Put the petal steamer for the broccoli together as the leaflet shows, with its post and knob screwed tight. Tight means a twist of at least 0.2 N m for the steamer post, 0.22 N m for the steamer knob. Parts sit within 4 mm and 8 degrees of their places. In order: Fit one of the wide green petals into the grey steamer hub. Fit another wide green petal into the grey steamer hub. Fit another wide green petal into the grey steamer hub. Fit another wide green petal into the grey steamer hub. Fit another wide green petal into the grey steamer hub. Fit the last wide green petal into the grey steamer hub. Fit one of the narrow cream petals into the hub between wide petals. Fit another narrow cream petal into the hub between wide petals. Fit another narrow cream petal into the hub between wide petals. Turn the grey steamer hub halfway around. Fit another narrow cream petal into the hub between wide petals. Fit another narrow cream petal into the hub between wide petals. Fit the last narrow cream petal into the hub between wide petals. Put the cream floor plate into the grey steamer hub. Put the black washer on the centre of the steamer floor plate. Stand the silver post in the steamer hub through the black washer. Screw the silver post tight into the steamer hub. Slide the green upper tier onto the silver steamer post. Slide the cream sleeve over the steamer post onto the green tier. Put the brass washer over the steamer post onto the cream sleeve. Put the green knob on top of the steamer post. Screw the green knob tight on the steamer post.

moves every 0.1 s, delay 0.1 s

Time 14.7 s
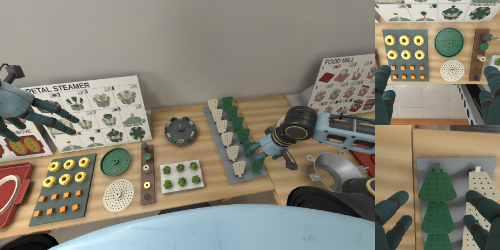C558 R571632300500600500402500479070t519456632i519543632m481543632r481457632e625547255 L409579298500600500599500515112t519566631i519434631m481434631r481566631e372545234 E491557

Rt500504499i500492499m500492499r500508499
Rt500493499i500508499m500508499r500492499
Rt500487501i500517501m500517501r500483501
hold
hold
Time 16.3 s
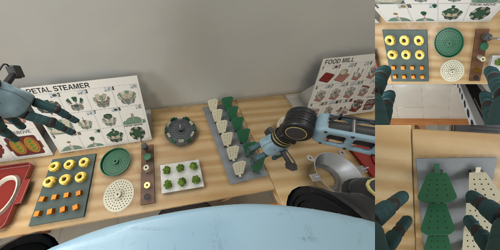C558 R571633299500600500402500479071t519456631i519543631m481543631r481457631e625547255 L409579298500600500599500515112t519566631i519434631m481434631r481566631e372545234 E491557

R501506495
R500506495
R500506496
R500506496
R501507496
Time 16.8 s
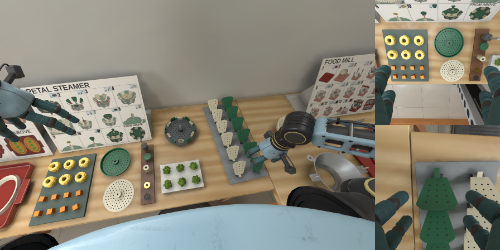C558 R572635298500600500402500479071t519456631i519543631m481543631r481457631e625547255 L409579298500600500599500515112t519566631i519434631m481434631r481566631e372545234 E491557

R501506495500501501500
R501506495
R501506495
R501506495
R501506495
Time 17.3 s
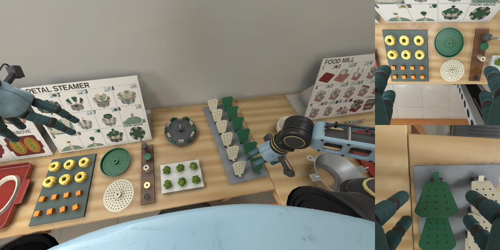C558 R572638296500600500402500480071t519456631i519543631m481543631r481457631e625547255 L409579298500600500599500515112t519566631i519434631m481434631r481566631e372545234 E491557

R501506495
R501507495
R501507495
R500505496
hold
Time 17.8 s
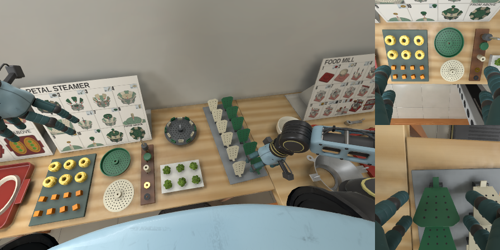C558 R572641295499600500402499480071t519456631i519543631m481543631r481457631e625548255 L409579298500600500599500515112t519566631i519434631m481434631r481566631e372545234 E491557

hold
hold
R501500499
R502500499t500504500i500495500m500495500r500505500
hold
Rt500504500
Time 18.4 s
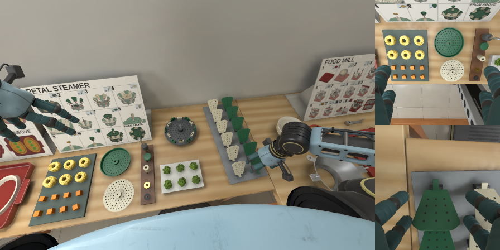C558 R572642294499600500402499480070t519457631i519543631m481543631r481457631e625548255 L409579298500600500599500515112t519566631i519434631m481434631r481566631e372545234 E491557

Rt500503500i500495500m500495500r500505500
Rt500511499i500482498m500481498r500519498
R500499499t500520497i500469493m500468493r500532493
Rt500499500i500503500m500499500r500501500
hold
